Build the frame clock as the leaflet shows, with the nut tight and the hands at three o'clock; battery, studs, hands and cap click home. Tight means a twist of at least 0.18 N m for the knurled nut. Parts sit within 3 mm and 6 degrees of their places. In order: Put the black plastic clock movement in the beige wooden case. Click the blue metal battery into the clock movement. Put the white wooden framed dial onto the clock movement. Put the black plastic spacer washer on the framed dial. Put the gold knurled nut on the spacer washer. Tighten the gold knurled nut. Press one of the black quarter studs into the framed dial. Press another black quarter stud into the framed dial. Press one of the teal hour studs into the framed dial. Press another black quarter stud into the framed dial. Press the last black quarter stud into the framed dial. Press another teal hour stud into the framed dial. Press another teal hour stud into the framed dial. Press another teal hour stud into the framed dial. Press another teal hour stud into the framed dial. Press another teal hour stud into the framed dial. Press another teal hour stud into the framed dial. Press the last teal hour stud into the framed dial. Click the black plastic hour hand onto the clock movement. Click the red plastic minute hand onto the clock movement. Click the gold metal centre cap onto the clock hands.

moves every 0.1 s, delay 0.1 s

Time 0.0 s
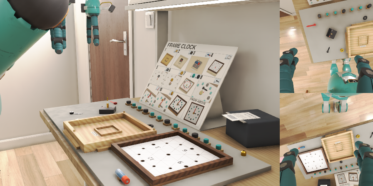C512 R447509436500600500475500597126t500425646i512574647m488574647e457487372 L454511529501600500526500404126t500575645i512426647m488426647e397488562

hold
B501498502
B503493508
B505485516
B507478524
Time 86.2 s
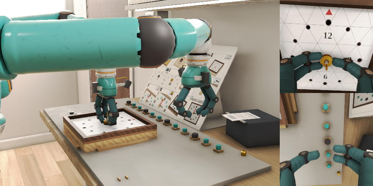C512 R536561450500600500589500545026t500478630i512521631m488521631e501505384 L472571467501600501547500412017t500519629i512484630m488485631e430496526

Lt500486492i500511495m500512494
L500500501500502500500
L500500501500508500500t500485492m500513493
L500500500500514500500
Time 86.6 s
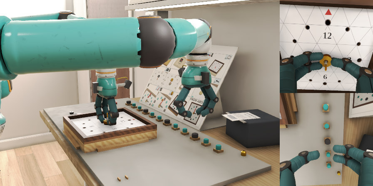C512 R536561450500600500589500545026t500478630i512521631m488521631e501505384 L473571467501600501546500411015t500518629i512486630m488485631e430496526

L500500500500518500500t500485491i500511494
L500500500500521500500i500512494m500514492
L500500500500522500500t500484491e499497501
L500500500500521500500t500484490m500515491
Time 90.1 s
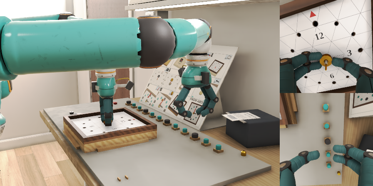C512 R536561450500600500589500545026t500478630i512521631m488521631e501505384 L472571467501600501516501401019t500519630i512483631m488483631e430497527

Li500502500
Lt500491496i500505497m500507497
L500500499500501500500t500485492i500509494m500512494
L500500499500506500500t500489495i500507496m500509496
L500500500500510500500t500490495i500508496m500509497
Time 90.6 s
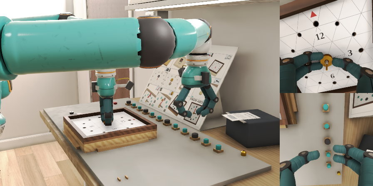C512 R536561450500600500589500545026t500478630i512521631m488521631e501505384 L472571467501600501516501401017t500520629i512486631m488485630e430497527

L500500500500513500500t500488494i500510495m500510496e499497501
L500500500500513500500t500486492i500512493m500511494
L500500500500510500500t500484490i500513492m500512493
L501500500499507500500t500482489i500515491m500513492
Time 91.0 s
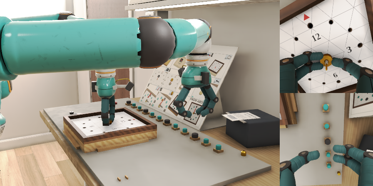C512 R536561450500600500589500545026t500478630i512521631m488521631e501505384 L472571467501600501499501400016t500519629i512486631m488487630e430497527

L501500500499505500500t500482488i500516490m500514492
L501500500500505500500t500482489
L501500500500505500500m500513493
L501499500500505500500
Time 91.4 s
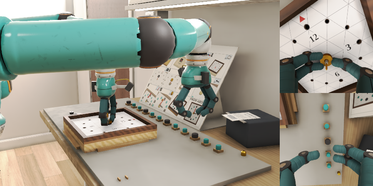C512 R536561450500600500589500545026t500478630i512521631m488521631e501505384 L472571467501600500492500400015t500519629i512485630m488488629e430497527

L501499500499505500500
L502499500499504500500
L502499500500504500500
L502499500500505500500
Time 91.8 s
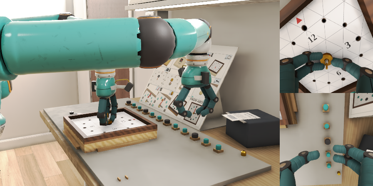C512 R536561450500600500589500545026t500478630i512521631m488521631e501505384 L472571467501600500484500401014t500518629i512485630m488490629e430497527

L502499499500505500500
L502499499500505499500
L502499499500508499500
L502499500499511500500i500518489m500510494
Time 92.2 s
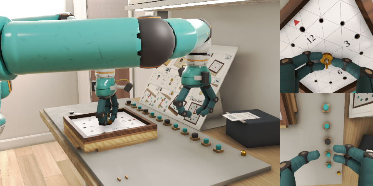C512 R536561450500600500589500545026t500478630i512521631m488521631e501505384 L472571467502600500477501403014t500518629i512484630m488490629e430498527

L500500500500498500500
hold
hold
hold
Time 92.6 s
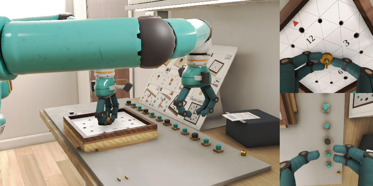C512 R536561450500600500589500545026t500478630i512521631m488521631e501505384 L472571467502600500476501403014t500518629i512484630m488490629e429498528

hold
Rt500500501m500501501
Rt500492508i500508507m500509507
Rt500476516i500526516m500526516
Rt500458516i500541516m500540516
Rt500458509i500544509m500543509
Rt500473502i500530501m500529501
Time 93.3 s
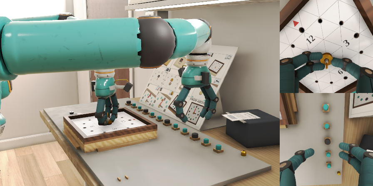C512 R536561450500600500589500545070t500456645i512543646m488544646e501505384 L472571467502600500475501403014t500518629i512484630m488490629e429498528

Rt500485498i500515498m500515498
Rt500493498
Lm500509495
Rt500505500i500495500m500495500 Lt500488493i500513493m500506497
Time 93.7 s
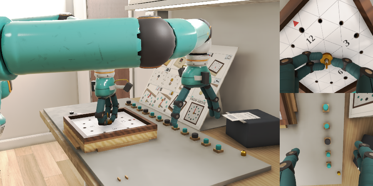C512 R536561450500600500589500545126t500427646i512573647m488573647e501505384 L472571467502600500475501403014t500518629i512484630m488490629e429498528

R500501500t500512500i500488500m500489500 Lt500497499i500503499m500502500
R500503500500500499500t500512500m500489500 Lt500501500i500499500m500499500
R500505500t500510499i500490499m500490499 Lt500503500i500498500m500498500
R500505500501500499500t500507499i500490499m500490499 L501498499t500504499i500497500m500497499
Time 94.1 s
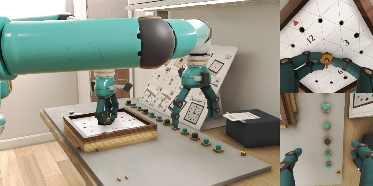C512 R536562450501600500589499545110t500436646i512563647m488564647e501506384 L472571467502600500476501403015t500519630i512484631m488489630e429498528

R500505500501500499500t500505500i500489500m500490500 L501495499500500501500t500505500i500495500m500493500
R500505500501500499500t500505500i500488500m500489500 L501490500500500502500i500494500m500490500
R500506500501500499500t500506500i500487500m500488500 L501481501t500501501i500496500m500489500
R500506500501500498500t500507500i500488500m500489500 L500476501500499501500i500499499m500494500
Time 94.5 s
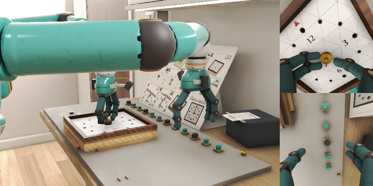C512 R536564450502600501589497545092t500443646i512551647m488552647e501507383 L472569467501600500476500403026t500524629i512479631m488483630e430497527

R500505500t500508500i500488500m500488500 L502478503500495501500t500499500i500501500m500498501
R499505500500500499500t500509500i500488500m500488500 L506484509500488501500i500501500
R500506500500500499500t500509500i500488500m500488500 L511492518500477500500m500501500
R500506500501500499500t500509500i500488500m500488500 L516498525501467500500m500501500
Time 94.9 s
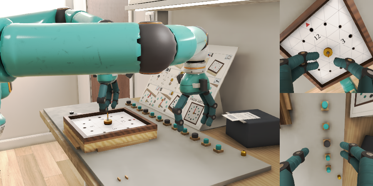C512 R536566450504600502589495545072t500450646i512539647m488540647e501508382 L473561468500600500481500402029t500524630i512478630m488477630e428492528

R500505500501500499500t500509500i500490500m500489500 L520500532501459500500e494496506
R500504500t500511500i500495500m500495500 L522500535501454500500
R500502500500500499500t500512500i500496500m500495500 L523500536500452500500
Rt500512500i500498500 L523502536500452500500
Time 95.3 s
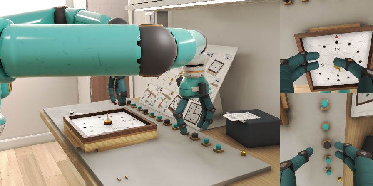C512 R536568450506600503589493545046t500463646i512525647m488526647e501509381 L481559482500600500541500409028t500523629i512478631m488478630e426491531

Rt500505499i500495499m500494499 L523501537501452500500
Rt500501500i500499500m500499500 L523500537501452500500
Rt500505499i500497499m500497499 L523501536501452500500
Rt500514497i500492498m500492498 L522503536501453500500
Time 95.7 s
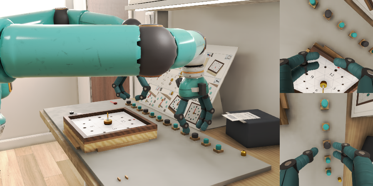C512 R536568450506600503589493545033t500472645i512522646m488522646e501509381 L491559498499600500591500459028t500523629i512478631m488478630e425492532

Rt500503500i500502500m500501500 L522503535501454500500e508502492
Ri500503501 L521502532501457500500
L516500525501466499500
L511501518501477500500
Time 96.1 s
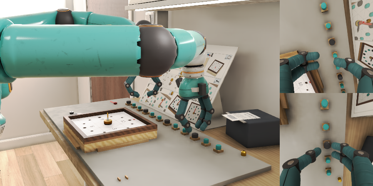C512 R536569450506600503589493545025t500478645i512521646m488521646e502509381 L501560513499600500597501526028t500523629i512478631m488478630e428494528

L506500510501488500500
hold
hold
L500500500
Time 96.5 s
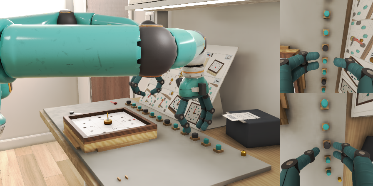C512 R536568450506600503589493545030t500476645i512523647m488523646e502509381 L503560518499600500588501547028t500523629i512478631m488478630e430495527

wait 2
Lt500500501i500499501m500499501
Lt500508508i500492508m500492508
Lt500524516i500474516m500474516
Lt500542516i500461516m500461516
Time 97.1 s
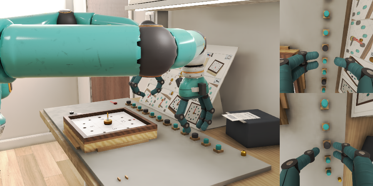C512 R536568450506600503589493545030t500476645i512523647m488523646e502509381 L503560518500600500589500546036t500527634i512474635m488474635e430495527

Lt500541509i500457508m500458508
Lt500526502i500471501
Lt500514498i500485498m500485498
Lt500506498
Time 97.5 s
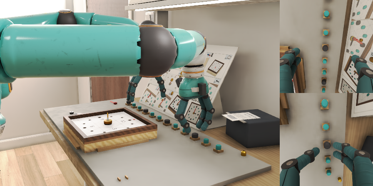C512 R536568450506600503589493545030t500476645i512523647m488523646e502509381 L503560518500600500589500546124t500570647i512429647m488430647e430495527

hold
R500501500t500501500 Lt500495499i500505500m500506500
R500505501t500503499i500497499m500498499 L500501500t500488500i500512500m500512500
R501510502t500504500i500497500m500497500 L500503500t500488500m500512500
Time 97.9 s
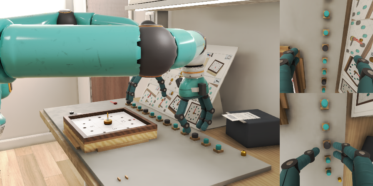C512 R536569450506600503589493545030t500476645i512523647m488523646e502509381 L503560518500600500589500546124t500571646i512429647m488430647e430495527

R501513502t500502500m500498500 L500505500499499501500t500490500i500510500m500511500
R500512501t500499501i500500501m500501501 L500506500t500493500i500510500m500511500
R499508500t500504500i500496500m500496500 L501506500499500501500t500495500i500511500m500511500
R500504499i500495500m500496500 L501505500499501502500t500495500i500510500m500511500
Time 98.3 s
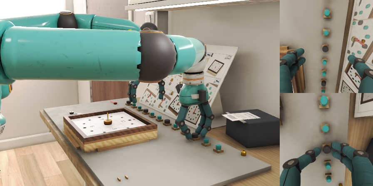C512 R536574451506600503589493545026t500478645i512521647m488521646e501511382 L504562518499600499588502547097t500558646i512443647m488445647e430496526

Rt500505500m500495500 L500505499t500494500i500510500m500511500
R500501500t500504500i500495500m500496500 L500506499500500501500t500493500i500511500m500511500
Rt500504500i500501500m500496500 L500506500500500501500t500492500i500511500m500511500
Rt500505500i500501500m500495500 L500505501499500501500t500492500i500511500m500512500
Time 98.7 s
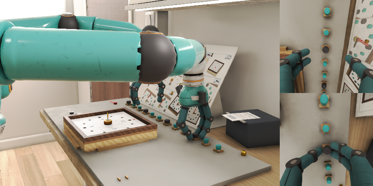C512 R537574451506600503589493545016t500484645i512516647m488517647e501512382 L504565518496600498588504547078t500552646i512456647m488457647e432498525

Rt500501500i500498500m500499500 L500505500499500501500t500491500i500512500m500512500
Rt500503499i500494499m500497499 L500505500499500501500t500491500i500512500m500512500
Rt500504498i500493498m500496498 L500505500t500492500i500512500m500511500
R500499500 L500504500500500501500t500489500i500506500m500506500
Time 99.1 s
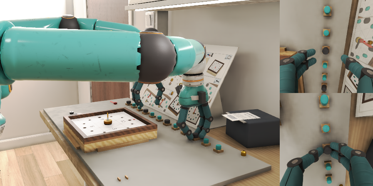C512 R536574451507600503589493545014t500485646i512516647m488516647e501512382 L504567518495600497588506546055t500541646i512469647m488471647e432500524

R500495500 Lt500488500i500506500m500504500
R498488500t500504498m500497499 L501501500t500488500
R493475499t500505498i500496499m500497499 Lt500498499i500504499m500503499
R484468499 Lt500499500i500501500m500501500
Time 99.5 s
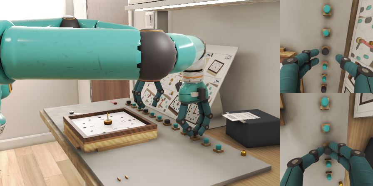C512 R536572451506600503589493545010t500486645i512514646m488514646e501511381 L504568518494600497588507546038t500530646i512475647m488476647e433501523

R467469499e500481486 Lt500497499i500502499m500502499
R452476498 Lt500492499i500504499m500503499
R443487498i500495499 Lt500490497i500506498m500506498
R439496497t500505498i500494498m500496499 Lt500501500i500499500m500499500
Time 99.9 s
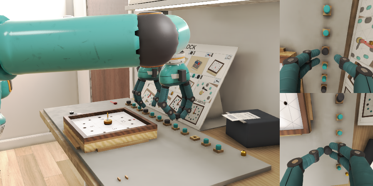C512 R520559450507600503589492545010t500487645i512514646m488514646e502504376 L504568518494600497588507546029t500525645i512478646m488478646e433501523

R437500497t500506498 L500500500t500501501m500497501
R438501498t500507498i500494498e500497501
R441503498m500496499e500498506 Lt500500501
R449507498e500501509
